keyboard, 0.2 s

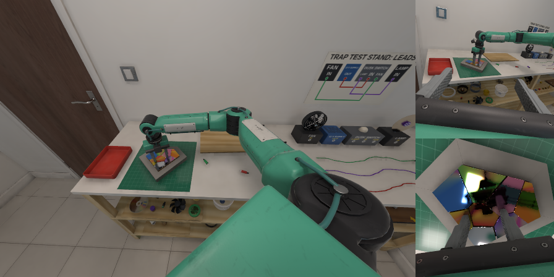R -247 555 486, -1 100 0, 91 1 42, 53. L -499 320 -77, 46 7 89, 89 -2 -46, 110. Base. Head -37 41. Camera 1453, 0 66 75, 100 0 0

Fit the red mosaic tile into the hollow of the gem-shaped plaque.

R> d1 r12
